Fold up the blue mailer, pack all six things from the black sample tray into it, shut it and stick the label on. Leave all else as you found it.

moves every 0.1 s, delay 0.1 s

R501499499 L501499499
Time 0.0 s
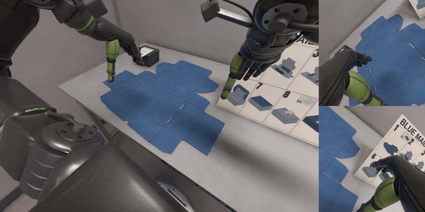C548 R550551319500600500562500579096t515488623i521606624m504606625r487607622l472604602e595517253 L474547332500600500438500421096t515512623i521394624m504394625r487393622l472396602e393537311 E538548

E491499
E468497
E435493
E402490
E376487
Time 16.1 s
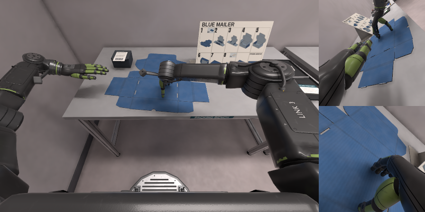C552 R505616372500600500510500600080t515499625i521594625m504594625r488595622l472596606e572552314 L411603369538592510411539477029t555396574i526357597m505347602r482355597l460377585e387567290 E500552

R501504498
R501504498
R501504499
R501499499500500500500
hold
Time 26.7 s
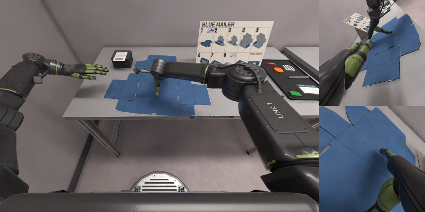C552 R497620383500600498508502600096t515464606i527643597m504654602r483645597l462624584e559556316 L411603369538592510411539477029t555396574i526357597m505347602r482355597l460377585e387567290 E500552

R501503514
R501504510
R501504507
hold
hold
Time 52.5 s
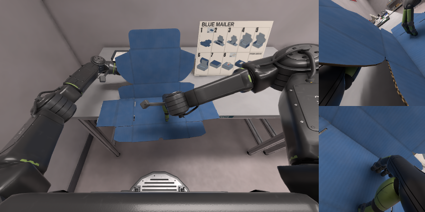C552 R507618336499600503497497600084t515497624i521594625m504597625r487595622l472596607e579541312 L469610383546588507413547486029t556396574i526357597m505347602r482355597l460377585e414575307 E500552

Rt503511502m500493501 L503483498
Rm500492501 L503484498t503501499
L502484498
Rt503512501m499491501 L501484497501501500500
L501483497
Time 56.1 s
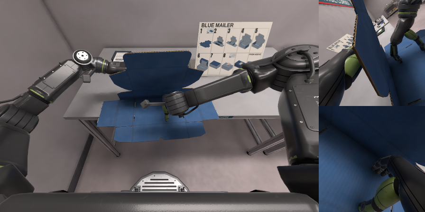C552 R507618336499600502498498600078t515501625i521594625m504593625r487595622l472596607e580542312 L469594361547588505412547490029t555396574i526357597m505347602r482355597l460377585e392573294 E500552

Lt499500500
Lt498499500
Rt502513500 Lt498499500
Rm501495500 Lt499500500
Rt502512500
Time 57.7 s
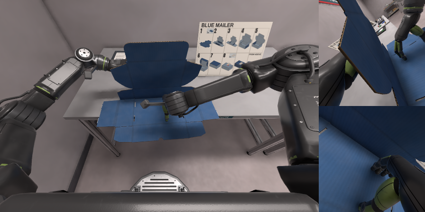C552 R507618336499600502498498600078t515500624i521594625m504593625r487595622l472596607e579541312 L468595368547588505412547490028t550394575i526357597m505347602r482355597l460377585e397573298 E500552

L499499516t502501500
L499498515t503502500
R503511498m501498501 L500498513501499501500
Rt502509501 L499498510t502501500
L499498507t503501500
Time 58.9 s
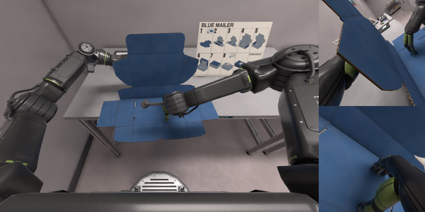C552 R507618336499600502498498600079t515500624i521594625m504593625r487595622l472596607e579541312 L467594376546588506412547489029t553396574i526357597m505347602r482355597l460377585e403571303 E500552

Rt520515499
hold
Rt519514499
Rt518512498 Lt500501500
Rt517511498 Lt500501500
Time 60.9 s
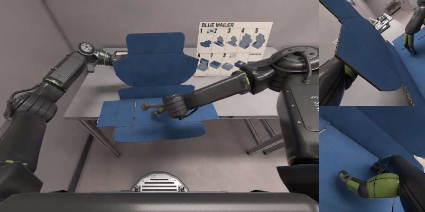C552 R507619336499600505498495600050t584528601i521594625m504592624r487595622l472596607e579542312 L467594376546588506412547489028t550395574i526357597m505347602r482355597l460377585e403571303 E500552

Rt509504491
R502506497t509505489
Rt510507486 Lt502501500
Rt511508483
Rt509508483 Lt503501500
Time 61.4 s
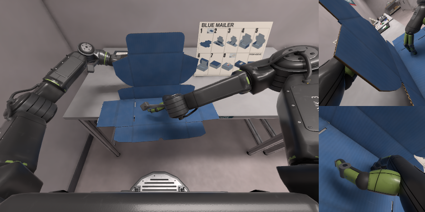C552 R507619336499600505498495600043t599536583i521594625m504593625r487595622l472595607e579542312 L467594376546588506412547489027t549394574i526357597m505347602r482355597l460377585e403571303 E500552

Rt507508484 Lt502500500
R502507498499501500500t505507485
R502507497501501500500t504506487 Lt502501500
R503508496503500500500t503506488
R503508497505500501500t502504491 Lt503502500
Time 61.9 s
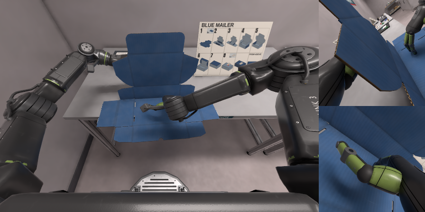C552 R507619336499600509498491600031t610547559i521594625m505592625r487595622l472595607e578543312 L467594376546588506412547489028t550394574i526357597m505347602r482355597l460377585e403571303 E500552

R502508497506500501500 Lt502501500
R502508497506500501500t500501498
R502507497506500501500
R502507497506500500500 Lt501500500
R502507498506501500500 Lt500499500
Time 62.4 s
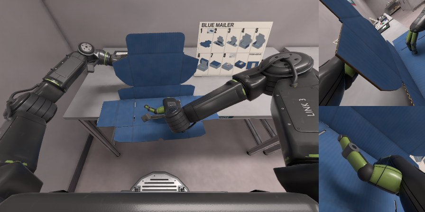C552 R507621335498597523498477597028t611551552i521594625m505593625r487595622l472595607e577546313 L467594376546588506412547489028t551395574i526357597m505347602r482355597l460377585e403571302 E500552

R502507499506501501500 Lt499499500
R502507499506500501500
R502506499506500501500 Lt500501500
R502506499507500501500 Lt502501500
R501506499506500501500
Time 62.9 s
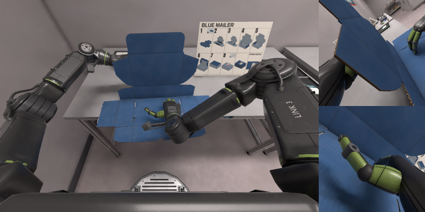C552 R507623335497592539499461592028t611551552i521594625m505593626r487595622l472595607e572551314 L467594376546588506412547489028t549394574i526357597m505347602r482355597l460377585e403571302 E500552

R501505499505500500500 Lt501500500
R502504500503501500500
R502503500
R502503500499500500500
Lt502501500
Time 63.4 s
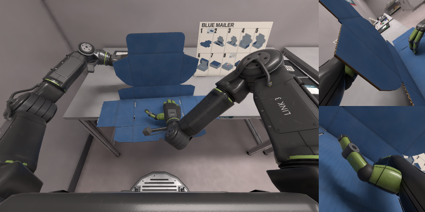C552 R507624336496589545499455589028t611551552i521594625m504594626r487595622l472595607e565546316 L467594376546588506412547489028t549394574i526357597m505347602r482355597l460377585e403571302 E500552

hold
hold
Re495494500 L502499496
R501504500 L503499491500501500500
R501504500 L503500486t501500500e490501493
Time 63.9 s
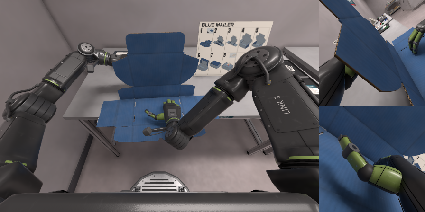C552 R507624336496589545499455589029t611551552i521594625m504594625r487595622l472594607e563544316 L467594375546588506412547489028t550395574i526357597m505347602r482355597l460377585e403571302 E500552

L504500484t501500500
R502504501 L504501483500501500500t500499500
L504501481
R502505501 L504501482t501501500
L503502483t500501500
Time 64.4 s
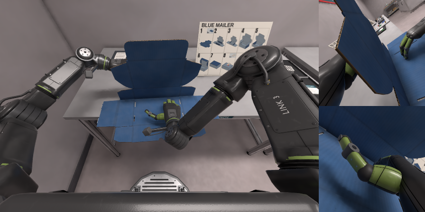C552 R507624336497589545499454589029t611551552i521594625m504595625r487595622l472594607e562544316 L469595366547588505412547490027t549394574i526357597m505347602r482355597l460377585e397573297 E500552

L502502483t501501500
L502502482t504501500
L502504481t504501500e487501488
R501505500 L501505481
L501505481
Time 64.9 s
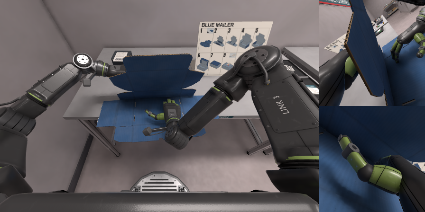C552 R507624336497589546499454589029t611551552i521594625m504595625r487595622l472594607e562544316 L469597357546588505412547490028t549394574i526357597m505347602r482355597l460377585e390574291 E500552

L502506481
Re499498500 L502506482t502500500
L502507484t501500500
L501507485
L502507486t503502500
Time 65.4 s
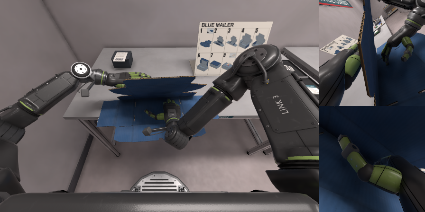C552 R507624336497589546499454589029t611551552i521594625m504596625r487595622l472594607e561544316 L470601347547588505412547490027t549394574i526357597m505347602r482355597l460377585e385576285 E500552

R502505501 L502506489
L503505491t503501501
L502503495
hold
Lt501501500
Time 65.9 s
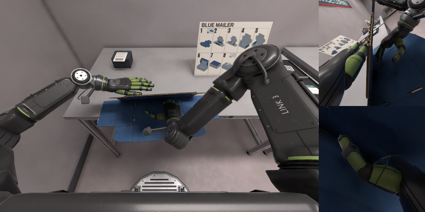C552 R507624337497589546499454589029t611551552i521594625m504596625r487595622l472594607e562544317 L470603343547588505412547490028t551395575i526357597m505347602r482355597l460377585e383577281 E500552

Lt502502500
Lt503502500
Lt501500500
Lt502500500
Lt501500500
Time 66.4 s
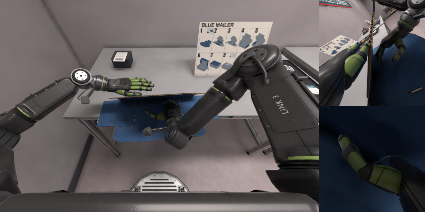C552 R507624337497589546499454589029t611551552i521594625m504596625r487595622l472594607e562544317 L470603343547588505412547490028t551395574i526357597m505347602r482355597l460377585e383577281 E500552

Lt498499500
hold
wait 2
Lt501500500
L501500501t502501500
Lt503501500
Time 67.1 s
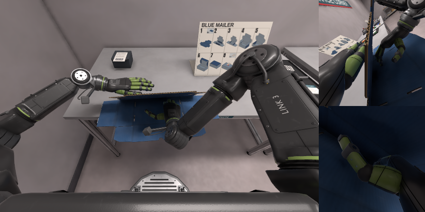C552 R507624337497589546499454589029t611551552i521594625m504596625r487595622l472594607e562544317 L470603343547588505412547490027t549394574i526357597m505347602r482355597l460377585e383577281 E500552

L501500500t503502500
Lt504502501
R501505500 Lt503502501
L501498501t502501501
L501496504t501500500
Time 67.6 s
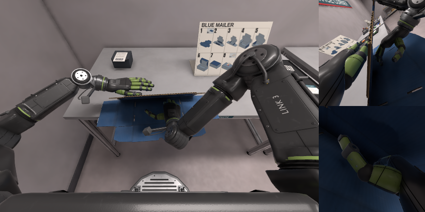C552 R507624337497589546499454589030t611551552i521594625m504596625r487595622l472594607e561544317 L470604343547588505412547490029t552395574i526357597m505347602r482355597l460377585e383577281 E500552

L501493509
L501490513t499499500
Rm501496501 L501489515t499500500
L500490517
L501491519e509495514
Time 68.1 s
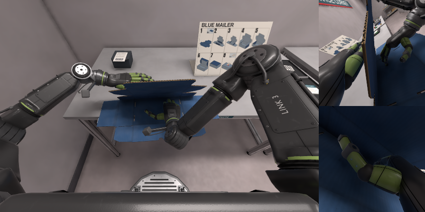C552 R507624337497589546499454589030t611551552i521594625m504596625r487595622l472594607e561544317 L470600348547588505412547490028t551395575i526357597m505347602r482355597l460377585e385576285 E500552

Ri500501500 L501492520t499499500
L501492520
L500492520501500500500
Ri500499500m500497501 L500494520t500500499
L500496520t503502500
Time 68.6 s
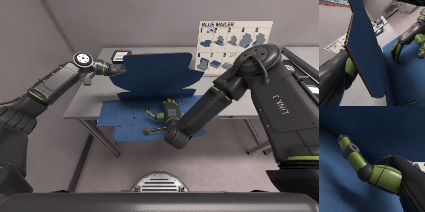C552 R507624337497589546499454589030t611551552i521595625m504596625r487595622l472594607e561544316 L470595360547588505412547490027t550394574i526357597m505347602r482355597l460377585e393574294 E500552

L499497520t504502500
L498498521
L498499521t503501500
L497499521500499501500
L496499520500498501500e513492511
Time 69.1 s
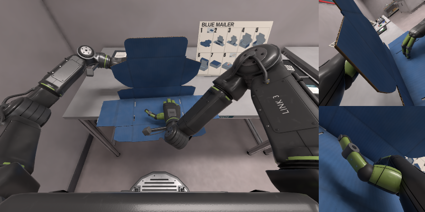C552 R507624337497589546499454589030t611551552i521595625m504596625r487595622l472594607e561544316 L469594371547588505412547490029t553396574i526357597m505347602r482355597l460377585e400572300 E500552

L496500517501498500500t502500500
L497501514501498500500
L497502511
R502505500 L498502507500499500500
Lt501500500
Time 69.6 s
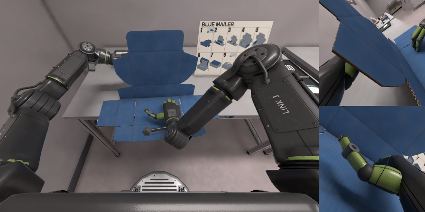C552 R507623336497589546499454589030t611551552i521595625m504596625r487595622l472594607e561543316 L466595380547588506413547488029t555396574i526357597m505347602r482355597l460377585e406570305 E500552

L501499500
hold
Ri500500501 Lt498499500
Ri500500501 Lt497499500
Ri500499500
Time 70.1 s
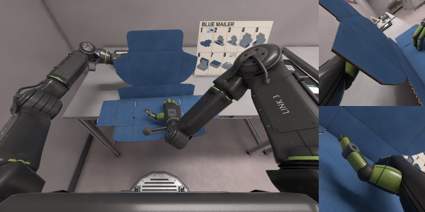C552 R507624336497589546499454589030t611551552i521595626m504596625r487595622l472594607e561543316 L466595381547588507413547487029t555396574i526357597m505347602r482355597l460377585e407570305 E500552

Lt499500500
Lt503501500
L502499497t503501500
L503497493
L505496487500501500500t502501500
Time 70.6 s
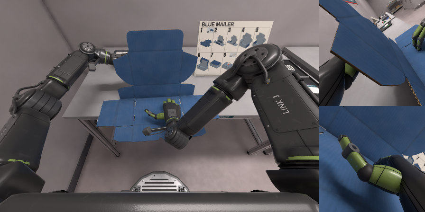C552 R507623336497589546499454589030t611551552i521595625m504596625r487595622l472594607e562543316 L466595380547588507413547487029t555396574i526357597m505347602r482355597l460377585e407570305 E500552

L506496481500502500500
L507497476500503500500
L506498473e480503484
L504500471
L503502470
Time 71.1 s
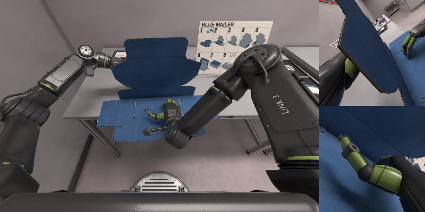C552 R507624336497589546499454589030t611551552i521595625m504596625r487595622l472594607e562544316 L469594368547588505412547490030t555396574i526357597m505347602r482355597l460377585e398572299 E500552

L503504470
L503506471
L503509473
L503511475e486503484
L503513475500501500500t501500500
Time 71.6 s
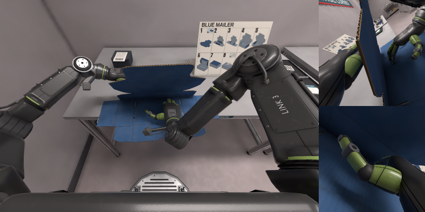C552 R507624337497589546499454589030t611551552i521595625m504596625r487595622l472594607e562544316 L470598353547588505412547490029t555396574i526357597m505347602r482355597l460377585e388575289 E500552

Ri500499500 L503514475
Ri500499500 L503514477500501500500
Ri500499500 L503515480t502501500
Ri500500501 L502514483500501500500t503501500
Ri500500501 L502510488t502501500
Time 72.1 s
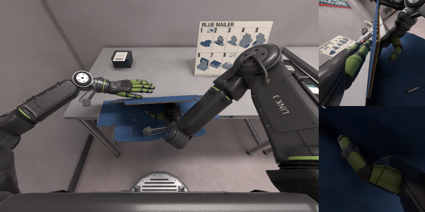C552 R507624337497589546499454589030t611551552i521595625m504596625r487595622l472594607e562544316 L471606341547588505412547490029t554395574i526357597m505347602r482355597l460377585e383577281 E500552

Ri500499500 L502507492
R501505501 L502505495501502501500t506503501
Lt509504502
Lt509504503
Lt510505503
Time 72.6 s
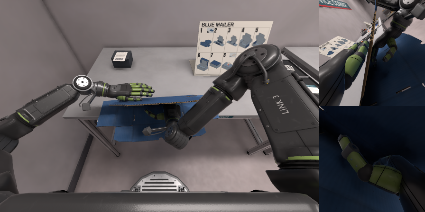C552 R507624337497589546499454589030t611551552i521595625m504597625r487595622l472594607e561544316 L471608338548588504413548491026t549393573i526357597m505347602r482355597l460377585e381579278 E500552

Lt512506503
hold
Lt512507503
Lt512507503
Lt515508503
Lt516508503
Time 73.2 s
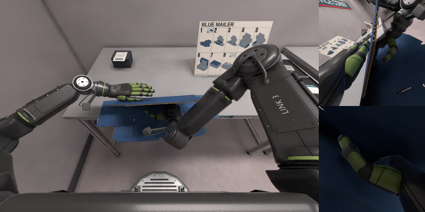C552 R507624337497589546499454589030t611551552i521595625m504597625r487595622l472594607e561544316 L471607338548588503413548490028t550394574i526357597m505347602r482355597l460377585e381578279 E500552

hold
hold
Rm500496502 L501500500t515509503
Ri500499500 L500495504502501502500
L499489510502500501500t515508501
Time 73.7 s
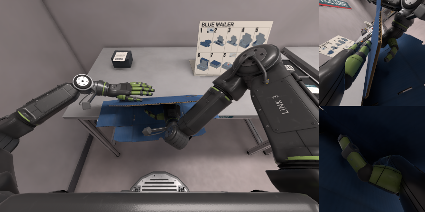C552 R507624337497589546499454589030t611551552i521595625m505597625r487595622l472594607e561544316 L471606340547588503412547490031t556398576i526357597m505347602r482355597l460377585e382578280 E500552

L498484515t513506500
L498482520t509505500e506491513
Rm500496501 L498483524t504502499
L499486526501499501500
L499487527
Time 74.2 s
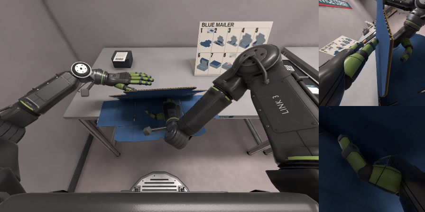C552 R507624337497589546499454589030t611551552i521595625m504597625r487595622l472594607e561544317 L470599349547588504412547490037t569404576i526357597m505347602r482355597l460377585e385575285 E500552

L499489528t497498500
L500491528t496497500
L500494529t495496499
L499496529
L498498528t491496500
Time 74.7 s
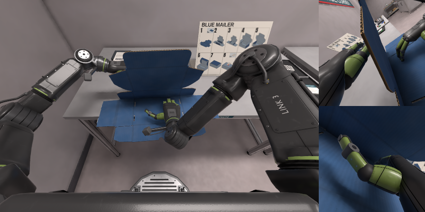C552 R507624337497589546499454589030t611551552i521595625m504597625r487595622l472594607e561544316 L469595365547588505412547490034t564400574i526357597m505347602r482355597l460377585e394574295 E500552

L496498528500499500500t492496500
L493500526501498500500e518491515
L491503523501498501500
Rm500497501 L492503517500498501500
L494503511500498500500
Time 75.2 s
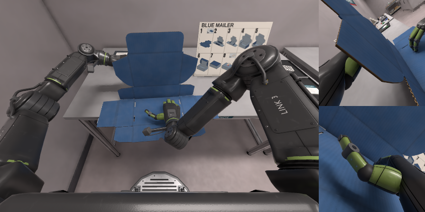C552 R507625337497589546499454589030t611551552i521595625m504597625r487595622l472594607e561544316 L465596379547588506413547488029t556396574i526357597m505347602r482355597l460377585e405571304 E500552

L497501506
hold
hold
hold
hold
L494500498
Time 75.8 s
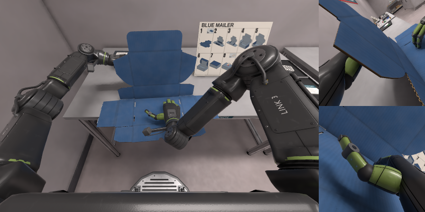C552 R507625337497589546499454589030t611551552i521595625m504597625r487595622l472594607e561544316 L463597381547588507413547487029t556396574i526357597m505347602r482355597l460377585e408570306 E500552

L486500497500499501500
L478500497500497501500
Rm500496501 L472500496500497501500
L468501495500497501500
L467501495500497501500
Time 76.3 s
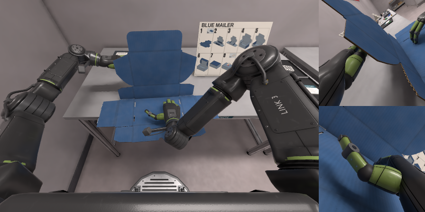C552 R507625337497589546499454589030t611551552i521595625m504597625r487595622l472594607e561544316 L452597380545589509413546484029t555396574i526357597m505347602r482355597l460377585e403570303 E500552

L466500494499496501500e482497488
L466499493499496501500
L467498492500496502500
R502505500 L469497492500496502500
L469498490499495503500
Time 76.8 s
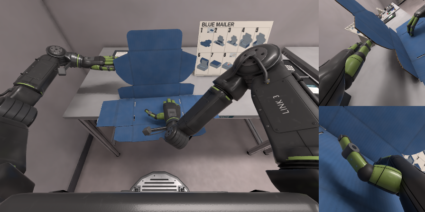C552 R507624337497589546499454589030t611551552i521595625m504597625r487595622l472594607e562544316 L433597377542590511413544477029t556396574i526357597m505347602r482355597l460377585e393569296 E500552

L470497488499495503500
L475495481498498505500
L481494474497500508500e478490477
L486494469497501509500
L490493467497502509500
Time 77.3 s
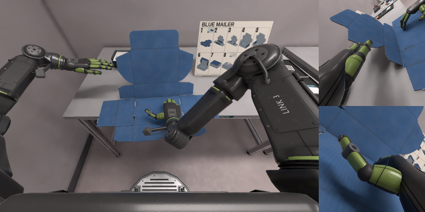C552 R507624337497589546499454589030t611551552i521595625m504597625r487595622l472594607e562543316 L419595367533594510410534472029t556396574i526357597m505347602r482355597l460377585e383566286 E500552

L495494466497503510500
L501497466497504511500
L511499469497504510500
L519500475497504509500
R502506500 L519501482497503507500
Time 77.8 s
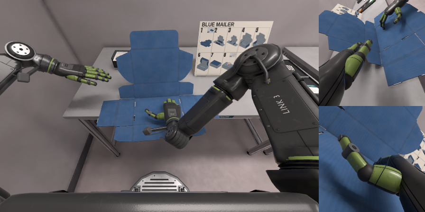C552 R507624337497589546499454589031t611551552i521595625m505597625r487595622l472594607e562543317 L419594349515599504404515476029t556396574i526357597m505347602r482355597l460377585e374561273 E500552

L515500489498502505500
L509500495
hold
hold
Rm500495502
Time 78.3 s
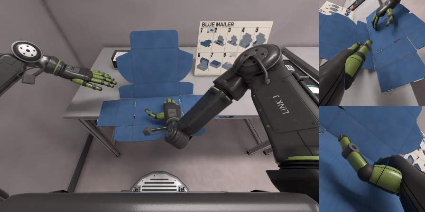C552 R507624337497589546499454589031t611551552i521595625m505597625r487595622l472594607e562544317 L424594345509600502403509478029t556396574i526357597m505347602r482355597l460377585e373561272 E500552

hold
hold
hold
Rm500494501
hold
hold
hold
hold
Ri500500501
hold
hold
Ri500499500
hold
hold
hold
hold
hold
hold
hold
hold
hold
hold
Rm499495501
hold
hold
Ri500499500
hold
hold
hold
hold
hold
hold
hold
hold
hold
hold
hold
hold
hold
hold
hold
hold
hold
hold
hold
hold
hold
hold
Rm500495501
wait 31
Rm500498501
Rt497505504i500503499
Rt488521511i502518494m500514501r499509499l499504499
Rt472537517i504538481m500537492r498520496l496512494
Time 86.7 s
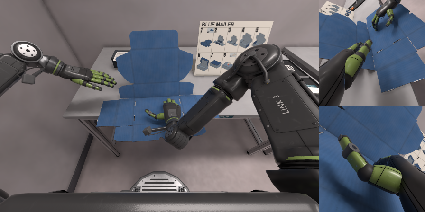C552 R507624337497589546499454589031t610552553i521596625m505598625r487595622l472594607e562544317 L424594345509600502403509478029t556396574i526357597m505347602r482355597l460377585e373561272 E500552

Rt454545517i505536479m500545482r496538484l492519488
R501500500t456534512i503524483m500538478r497535482l490522483
Rt473517506i502510491m500519485r498522486
Rt487506502i501508492m500508492r499510491
Rt494503500r499507493l499504496
